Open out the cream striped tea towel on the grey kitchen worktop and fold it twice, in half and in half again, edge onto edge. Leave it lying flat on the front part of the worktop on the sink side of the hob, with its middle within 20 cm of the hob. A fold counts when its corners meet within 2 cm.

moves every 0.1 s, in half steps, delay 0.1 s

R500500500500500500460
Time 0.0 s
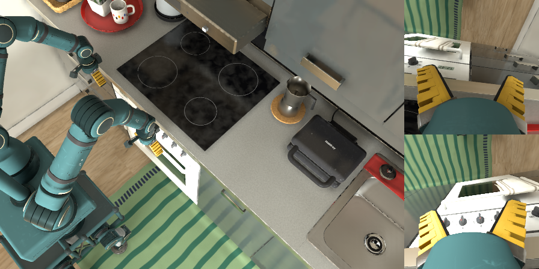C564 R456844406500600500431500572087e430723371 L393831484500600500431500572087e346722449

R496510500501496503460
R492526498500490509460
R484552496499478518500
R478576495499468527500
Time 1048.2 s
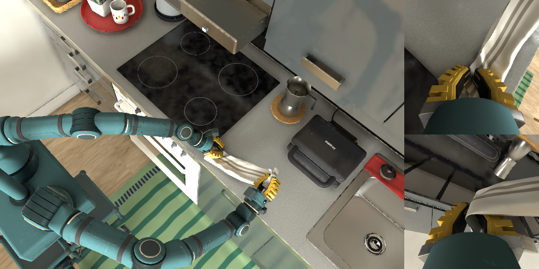C564 R570797349564471571452556567004e467779283 L528828391575564485481500402008e413767389

R504502497498500499500
hold
R500500500
hold
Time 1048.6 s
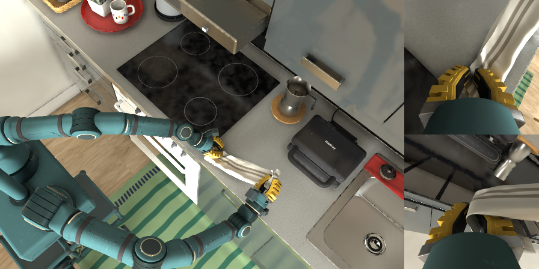C564 R571797348564471571452557566004e468779284 L528828391575564485481500402008e413767389

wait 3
R503498499
R504496497498500499500
R505496496
R505496496499500497500
R506496497499500497500e498510499
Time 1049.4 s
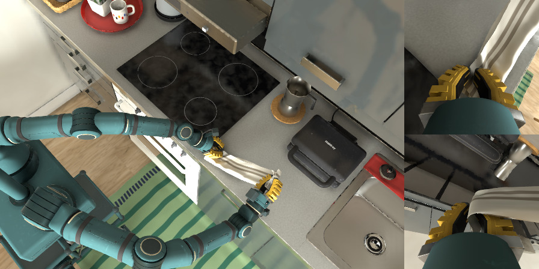C564 R572796348564471571452558566004e468779284 L528828391575564485481500402008e413767389

R506496497496500498500
R507494495
R505494496498500499500
hold
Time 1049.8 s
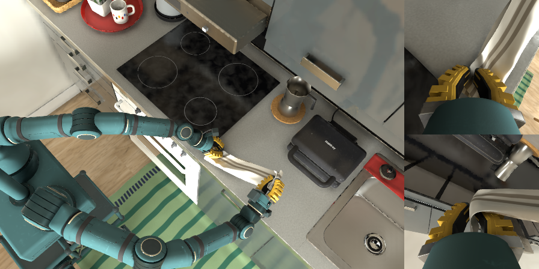C564 R573795347563471572453560565004e468780284 L528828391575564485481500402008e413767389

R501498498
hold
hold
hold
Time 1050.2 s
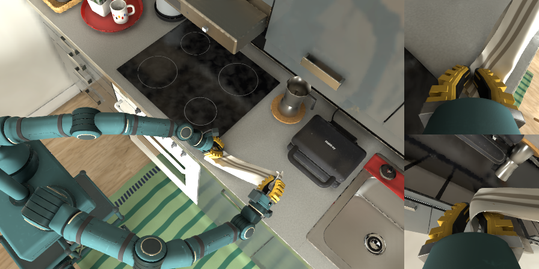C564 R574795346563471572453560565004e468780284 L528828391575564485481500402008e413767389

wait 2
R496500503
R492502507502500501500
R485502510505500503500
R481502515507500504500
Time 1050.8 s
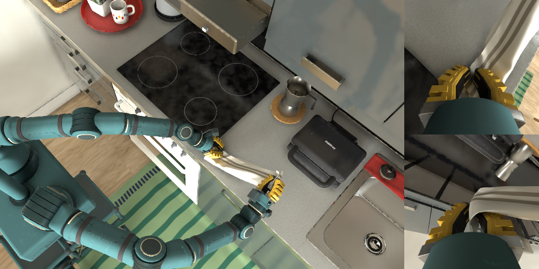C564 R573795347563471572453560565004e468780284 L528828391575564485481500402008e413767389

R475502516506502506500
R474502518508502506500
R474500518509500505500
R474502518509500505500
